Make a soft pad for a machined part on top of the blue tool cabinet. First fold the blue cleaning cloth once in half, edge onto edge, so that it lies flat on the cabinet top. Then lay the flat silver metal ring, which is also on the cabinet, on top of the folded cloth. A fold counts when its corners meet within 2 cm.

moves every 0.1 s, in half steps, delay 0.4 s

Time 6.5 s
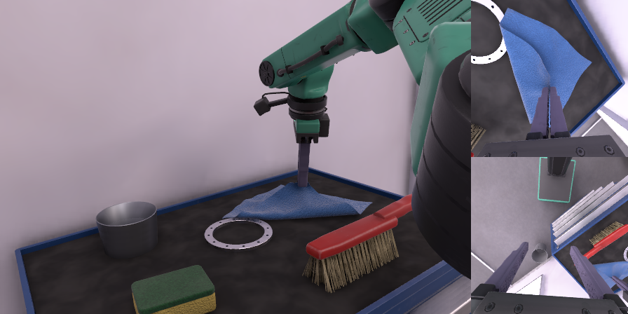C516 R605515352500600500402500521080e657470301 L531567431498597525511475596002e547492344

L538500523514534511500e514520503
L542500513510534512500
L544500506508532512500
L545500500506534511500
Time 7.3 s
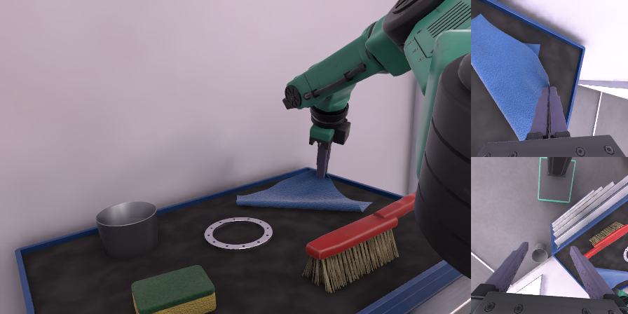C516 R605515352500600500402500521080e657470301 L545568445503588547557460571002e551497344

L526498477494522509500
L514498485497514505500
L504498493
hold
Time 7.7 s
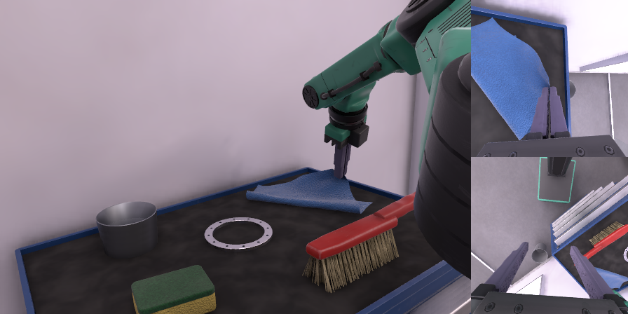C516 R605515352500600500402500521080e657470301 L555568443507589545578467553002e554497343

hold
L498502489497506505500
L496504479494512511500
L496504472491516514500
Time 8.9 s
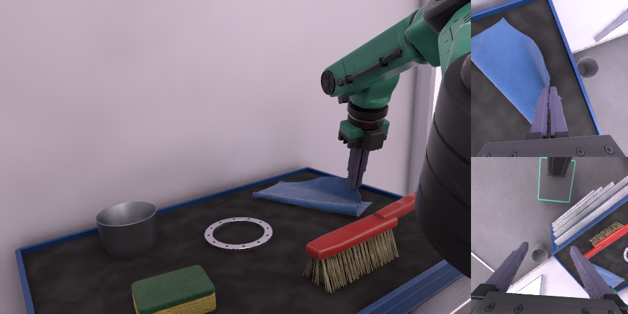C516 R605515352500600500402500521080e657470301 L557571432497595531596494527002e559496341

hold
hold
hold
hold
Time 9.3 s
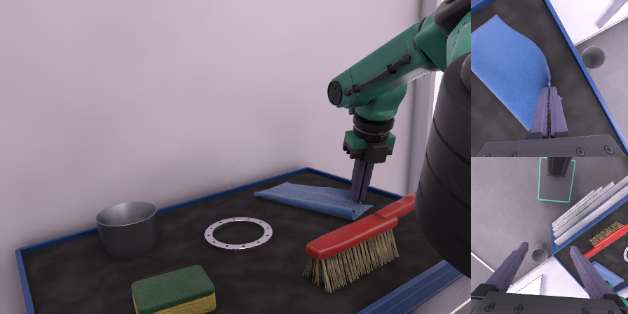C516 R605515352500600500402500521080e657470301 L558577428495596529599500516002e561496340

L498498498500500502540
L500496498502500502536
L513496499
L524494501500500500517
L533496501
L536500502
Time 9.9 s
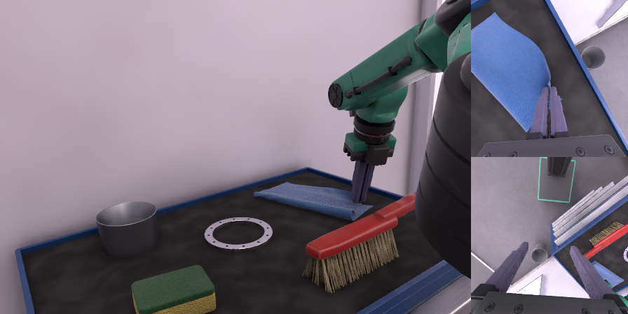C516 R605515352500600500402500521080e657470301 L558577428495596529599500516002e561497340

L524506501
L509512498
L498510498
L498498498
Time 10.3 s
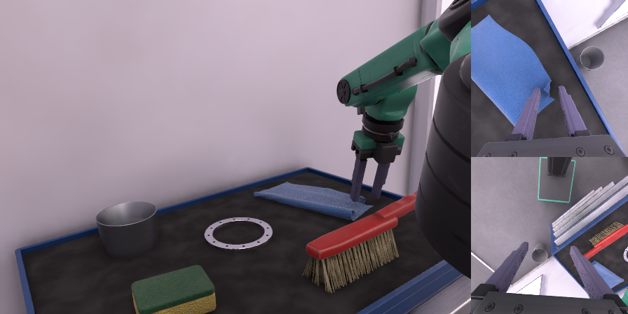C516 R605515352500600500402500521080e657470301 L563576429495596529599501516034e562498340

L498482498
L497460497
L489446494
L480448487
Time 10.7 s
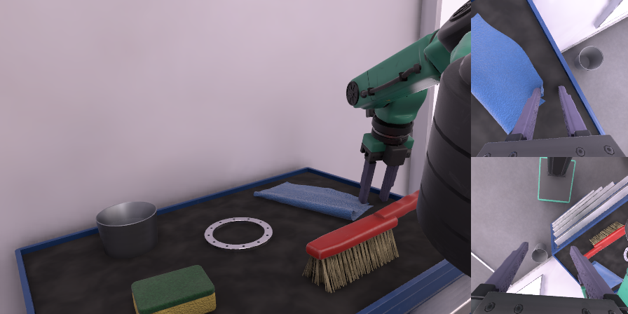C516 R605515352500600500402500521080e657470301 L567578430494596529599501516034e562501340

L486466489
L495488495
hold
hold
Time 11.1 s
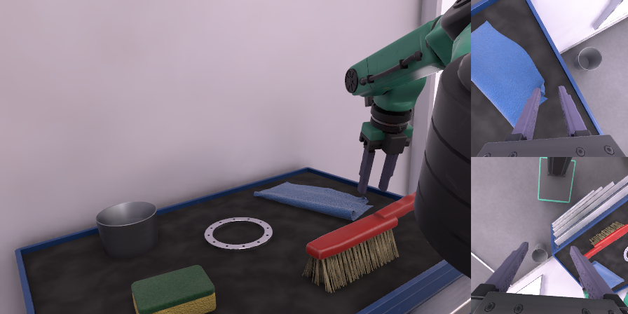C516 R605515352500600500402500521080e657470301 L566571430495596529599501516034e563497339

L493518505494500499492
L486536507490500498500
L489542506
L496536501498500498500
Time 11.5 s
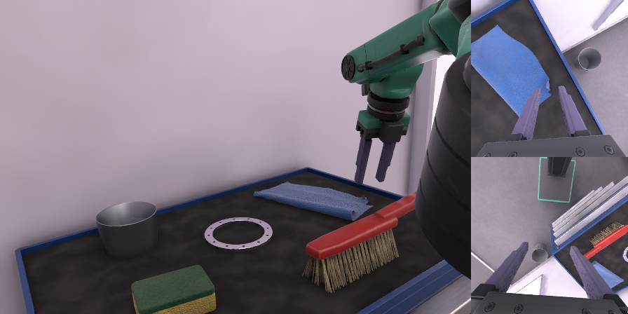C516 R605515352500600500402500521080e657470301 L564567429495596529599501516034e563495338

L509518498
L519504498
L525498499
L527500500
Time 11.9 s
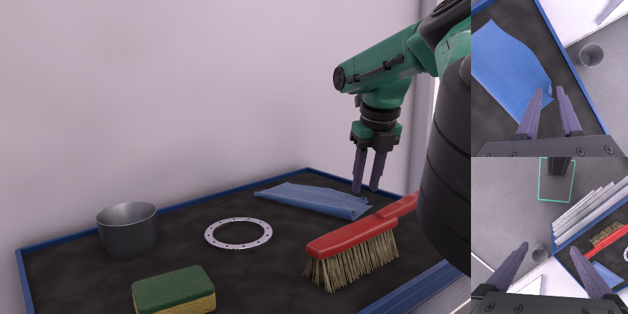C516 R605515352500600500402500521080e657470301 L562574430495597524599501516026e558501342

L516508500
L505516497
L499510496
L499500496
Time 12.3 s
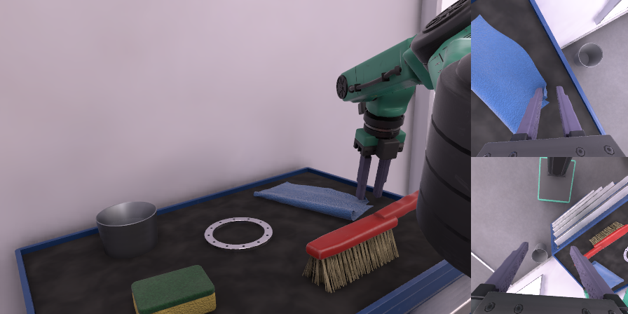C516 R605515352500600500402500521080e657470301 L566577431496597524599500516026e557504344

L499482496
L495464497500502500508
L482464496502514498500
L466476495507528497512e502452490
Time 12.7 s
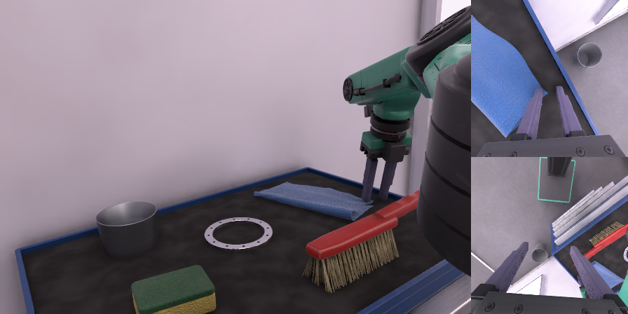C516 R605515352500600500402500521080e657470301 L568578431496597524599500516026e557507344

L457484492507534497500e490452492
L454486494507536497508
L454488496507536497500
L456488496507536497508
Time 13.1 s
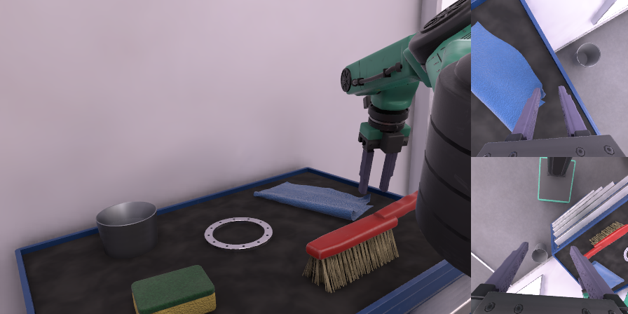C516 R605515352500600500402500521080e657470301 L566573432498597525599499512034e558502343

L459490499509536498500e479486504
L460492504508536500508e484502507
L463496508506536499500e481518514
L469500512507538497508e477528520
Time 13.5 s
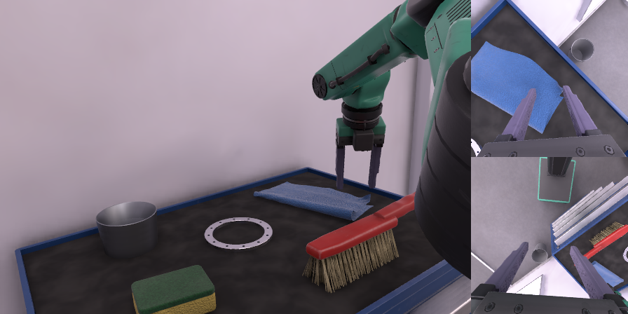C516 R605515352500600500402500521080e657470301 L557570431507595530599498485051e554492341

L472504516507538497500e472538523
L475508519509534498505e470542524
L480508518507530497500e467546521
L483504513504526499500e466544517
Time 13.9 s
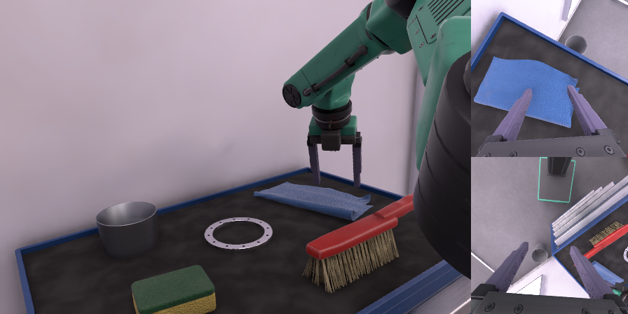C516 R605515352500600500402500521080e657470301 L548569432517593532591498458067e549490342

L490502506504514499500
hold
hold
hold
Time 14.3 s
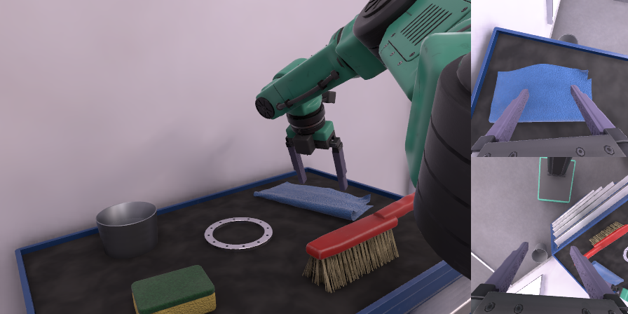C516 R605515352500600500402500521080e657470301 L542571437527591530577499436080e543499347

hold
hold
L501498496
hold
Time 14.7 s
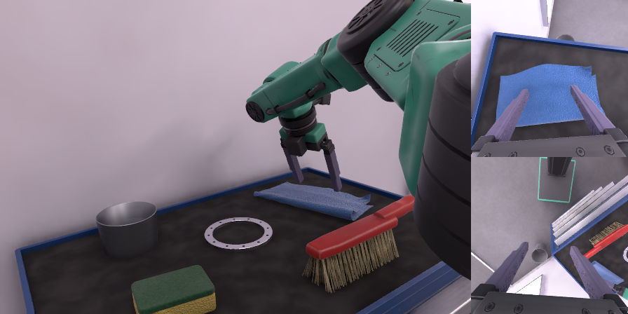C516 R605515352500600500402500521080e657470301 L541571438529591530572500431080e540501348

L503496495
hold
L501498496
hold
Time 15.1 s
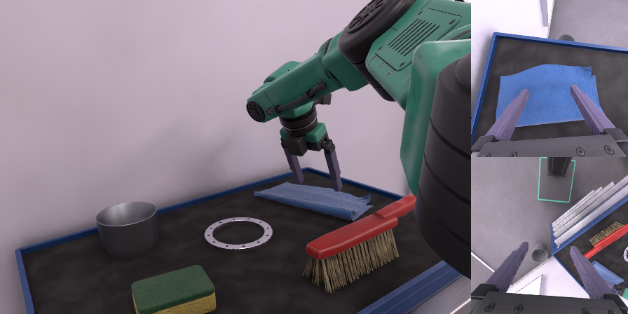C516 R605515352500600500402500521080e657470301 L541571438529591530572500431080e541501348

L499510496
L501528496500502502500e503530505
L501534496e505536505
L501528496e503528503
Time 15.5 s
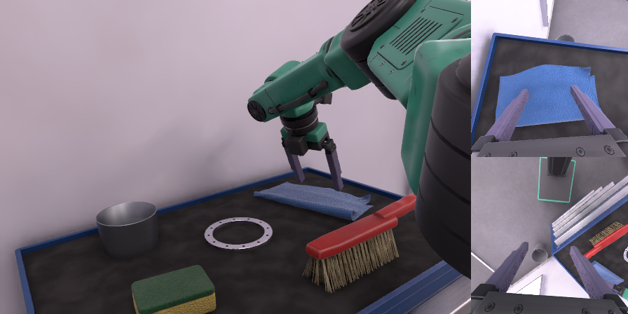C516 R605515352500600500402500521080e657470301 L541571438529591530572500431080e541501348

L499516496e502518500
L497504493e504512501
L494504489
L493504486500502500500
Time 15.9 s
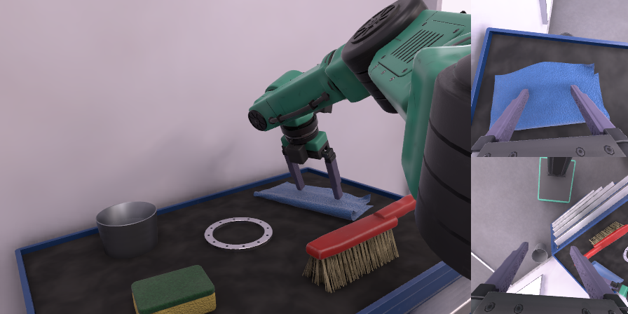C516 R605515352500600500402500521080e657470301 L541576438529591530572500430080e542505349

L491504484
L489504483498504500500
L489504483
L490504488
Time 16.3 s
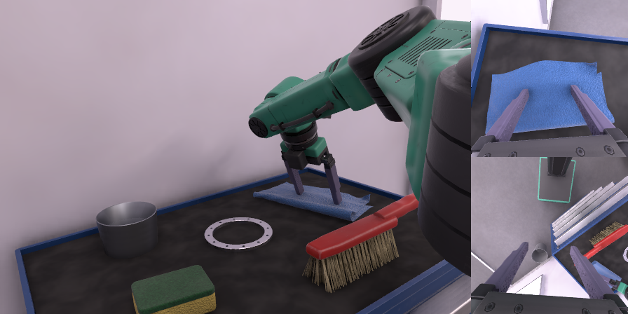C516 R605515352500600500402500521080e657470301 L541578437529591530572500430080e543507348

L496504491
hold
hold
L499490496503498497500
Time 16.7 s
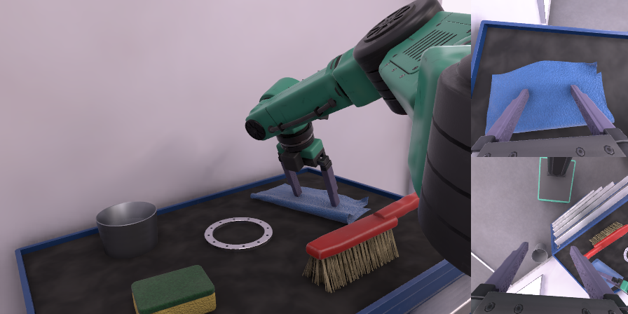C516 R605515352500600500402500521080e657470301 L539578434530591529570500429080e544505348

L504478501508496492500
L517474524515494487500
L529480545518492482500e490524506
L530496550518492482500e487544512
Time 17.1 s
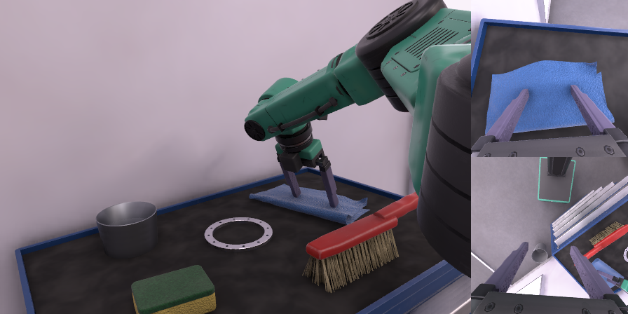C516 R605515352500600500402500521080e657470301 L538578434530591530570500429080e545504348

L527512545515494487500e485552511
L517520526508496492500e484540507
L507520508e487524503
L501512496e496514501
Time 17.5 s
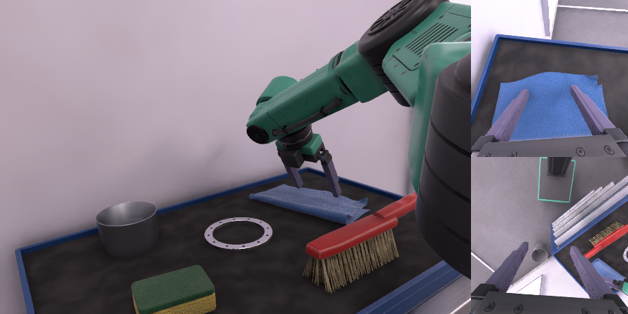C516 R605515352500600500402500521080e657470301 L541574439537584540573500432080e545504348

L500506492
L497506487500502500500
L491506484
L490504481498502502500
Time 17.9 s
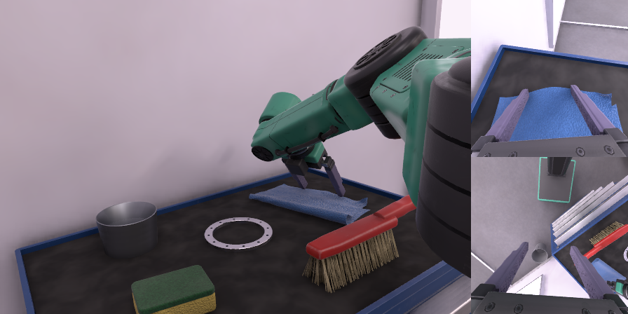C516 R605515352500600500402500521080e657470301 L545577446541579546575499434080e543512349

L488504481498502502500
L489504483
L493504486498502500500
hold
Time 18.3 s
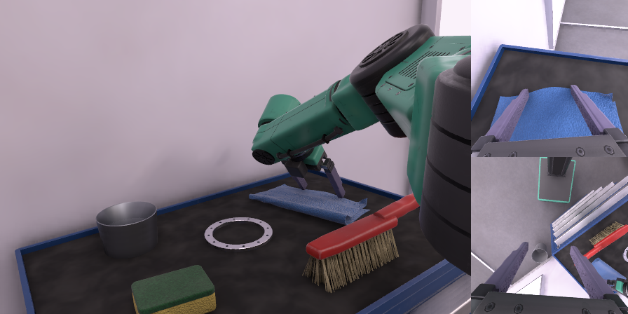C516 R605515352500600500402500521080e657470301 L544577445542578547575500434080e544511349

hold
hold
L499488496492496507500
L502472492485492511490
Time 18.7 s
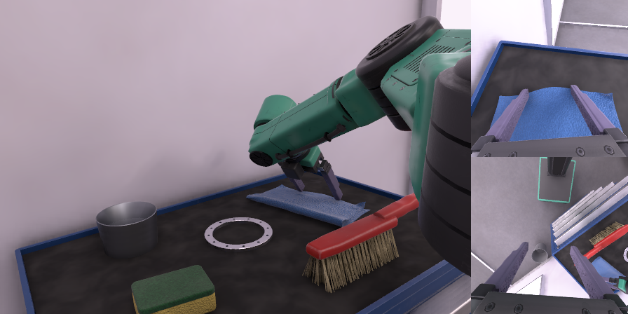C516 R605515352500600500402500521080e657470301 L542577442542578546574500433080e545509348

L511462476481488514475
L522464454476484517460
L532474439473482519470
L532486437476484517500
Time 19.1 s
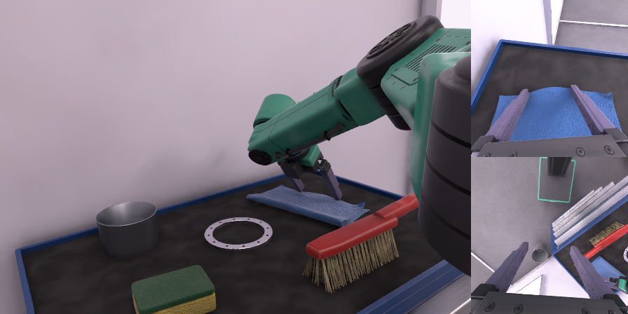C516 R605515352500600500402500521080e657470301 L542577442540580545575500433080e546509348

L519494459483490511500e522482484
L506500483e490474498
Le477472503
L499500496498500502475e479478504
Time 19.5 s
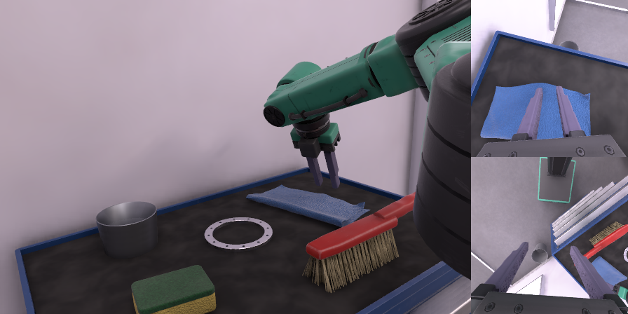C516 R605515352500600500402500521080e657470301 L546570434526590534582498442025e556502344

L511500476490494508500e501488496
L524504454480488516500e521498490
L526510457476484517500e515516497
L519516471476484515500e497532512
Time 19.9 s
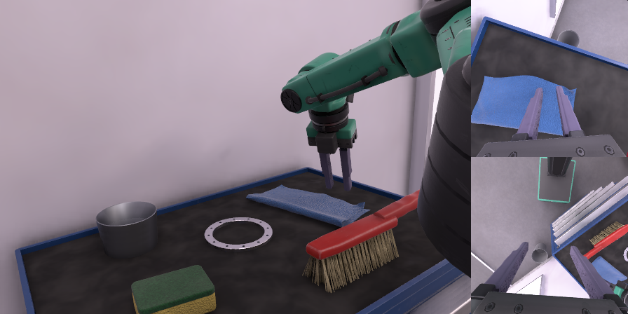C516 R605515352500600500402500521080e657470301 L549570429520594528584498446025e557497342

L510524484481488514500
L503526495488492510500
L513520497493496505500
L523510497
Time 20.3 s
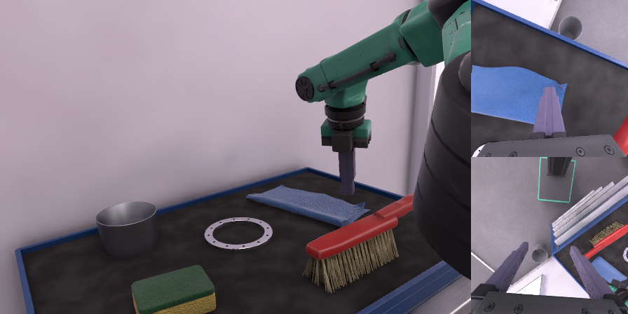C516 R605515352500600500402500521080e657470301 L553571423509598518589500454000e560496340

L521508496
L511510496
L503508497
L500502498
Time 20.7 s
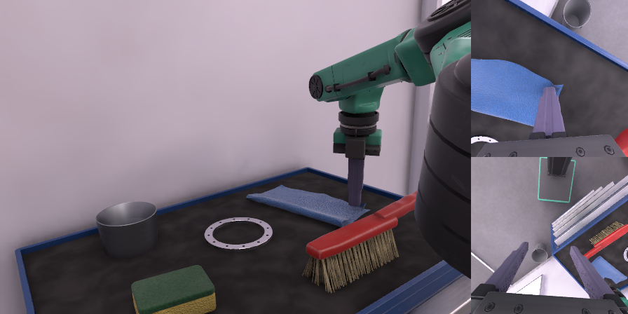C516 R605515352500600500402500521080e657470301 L555577422501600507591502460000e558503343

L500486498
L498464498
L488448497
L479446495
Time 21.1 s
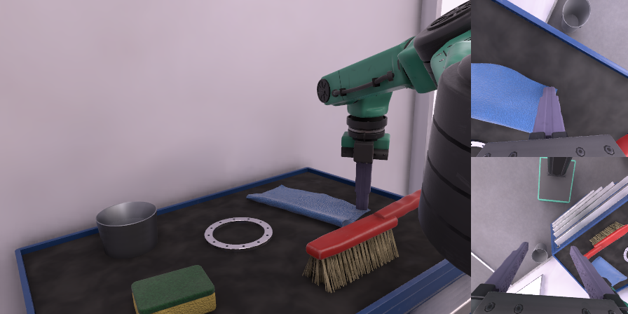C516 R605515352500600500402500521080e657470301 L558578421501600507591502460000e558504344

L483464494
hold
hold
hold
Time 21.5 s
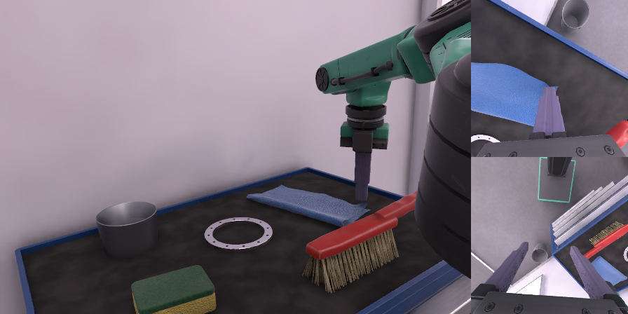C516 R605515352500600500402500521080e657470301 L557572422501600507591502459000e558501343

hold
L469494483500496498510
L437492468500492498517
L414490454502490498500
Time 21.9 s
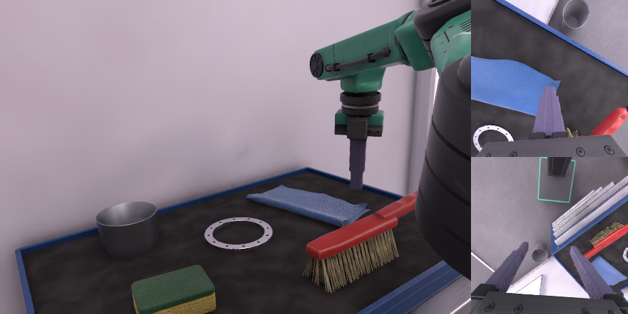C516 R605515352500600500402500521080e657470301 L555568421501600507591502459000e557499343

L399490447502488500511
L391490445500486500500
L391490447500486498511e479468495
L391492447500486498500e469468499
